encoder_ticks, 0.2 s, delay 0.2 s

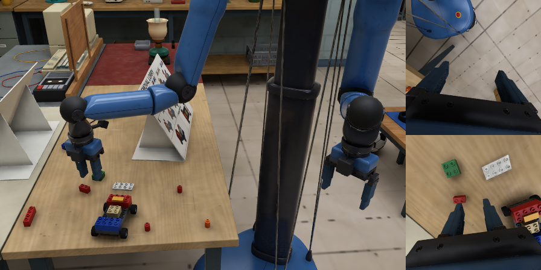R joints 35 13 83 -3 -100 -41, 420 -466 79, -9 0 -100, -10 99 1, 39. L joints 7 -21 133 0 -112 -29, 293 240 159, 0 0 -100, 39 92 0, 94. Torso joints 805. Base. Camera 1114 235 737, -79 -37 -49, -43 90 1
2445,2197,2994,2016,907,1581,39,2123,1813,3560,2050,769,1713,94,805,0,0,2048

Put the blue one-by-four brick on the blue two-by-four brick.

2577,2278,2864,1986,929,1549,79,2123,1813,3561,2049,769,1713,94,805,0,0,2048
